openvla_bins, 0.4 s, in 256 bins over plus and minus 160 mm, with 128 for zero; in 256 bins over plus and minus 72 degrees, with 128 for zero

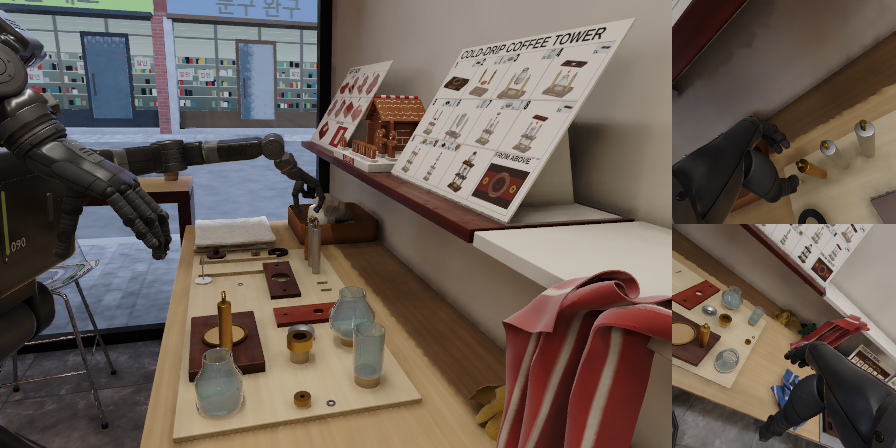R -280 29 562, -2 96 27, 99 -3 16, 96, tips 15 -12 123, 21 106 124, 4 106 125, -13 107 122, -28 104 102. L -89 -48 1417, -2 96 26, -94 7 -33, 40, tips 15 -19 124, 23 -75 125, 6 -75 125, -10 -40 66, -22 -39 59. Base. Camera 1281, 2 -96 -27

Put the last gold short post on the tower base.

128 128 128 128 128 128 255 128 128 128 128 128 128 128 128 128 128 128 128 128 128 128 128 130 129 128 128 128 108 128 128 128 128 128 128 128 128 128 128 128 128 128 128 128 128 128 128
